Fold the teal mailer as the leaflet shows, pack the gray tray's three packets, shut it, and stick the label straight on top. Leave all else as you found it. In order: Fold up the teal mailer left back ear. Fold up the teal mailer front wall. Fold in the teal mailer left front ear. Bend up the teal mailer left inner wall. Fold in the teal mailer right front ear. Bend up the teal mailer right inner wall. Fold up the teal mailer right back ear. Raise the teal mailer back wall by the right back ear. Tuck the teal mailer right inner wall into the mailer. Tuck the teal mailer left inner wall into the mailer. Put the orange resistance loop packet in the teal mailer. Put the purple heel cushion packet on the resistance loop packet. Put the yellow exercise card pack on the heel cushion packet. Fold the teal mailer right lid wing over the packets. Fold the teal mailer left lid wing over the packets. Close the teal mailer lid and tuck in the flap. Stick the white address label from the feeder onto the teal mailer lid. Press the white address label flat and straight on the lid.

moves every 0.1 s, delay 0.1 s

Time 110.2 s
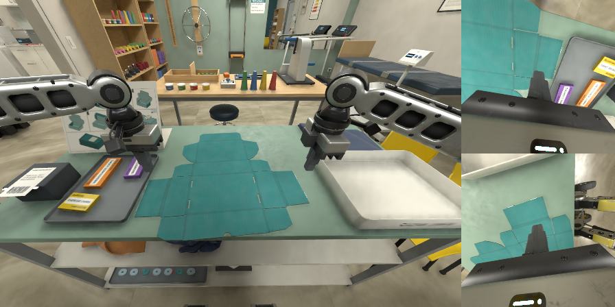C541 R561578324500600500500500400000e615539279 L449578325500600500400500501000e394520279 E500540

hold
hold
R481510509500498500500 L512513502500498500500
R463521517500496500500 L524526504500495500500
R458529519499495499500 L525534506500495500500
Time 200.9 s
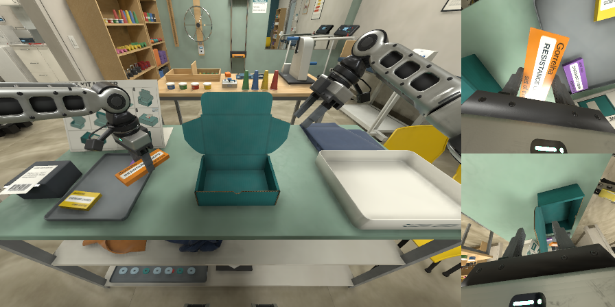C541 R560558357448586501499500400055e603532290 L443586335499600501422499562056e397515281 E500540

L552497488499520499500e521494518
L553498492500520500500e527495521
L553498497500520500500e532497523
L553499502500520500500e536499524
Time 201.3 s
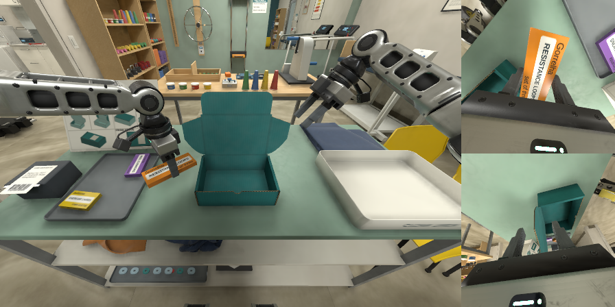C541 R561558357448586501499500400055e603532290 L466584332499600500444500583056e409513290 E500540

L553500505500520499500e540500523
L553501506500520499500
L553500507500520500500
L553500507501520500500
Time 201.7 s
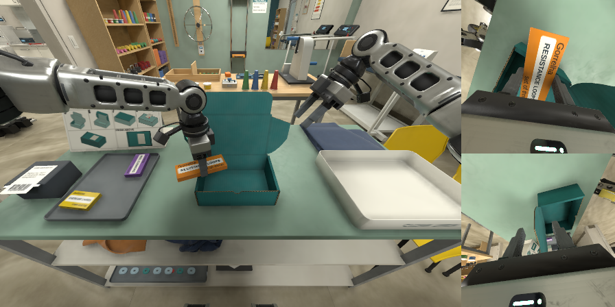C541 R560558357449586501499500400055e603532290 L489585334500600499472500596056e428514300 E500540

L553501506501520500500
L546511506500518499500e543510509
L535526505500513499500
L520541503501508500500
